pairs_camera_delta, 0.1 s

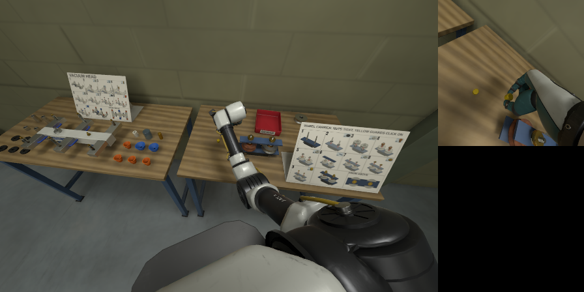R 67 -92 826, 0 65 76, 11 -76 64, 5, tips 16 32 124, 16 60 125, 7 45 62, -10 43 55, -22 42 51. Base. Head -22 50. Camera 692, 0 -64 -77

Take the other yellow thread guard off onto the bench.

position x=-18 y=+19 z=+34 rotation rx=+0.4 ry=-0.1 rz=+0.1 grip=-5 thumb thumb_x=+0 thumb_y=+8 thumb_z=-2 index index_x=+1 index_y=-8 index_z=-2 middle middle_x=+0 middle_y=+0 middle_z=+0 ring ring_x=+0 ring_y=+0 ring_z=+0 little little_x=+1 little_y=+0 little_z=+0 | base forward=+0 left=+0 turn_left=+0.0
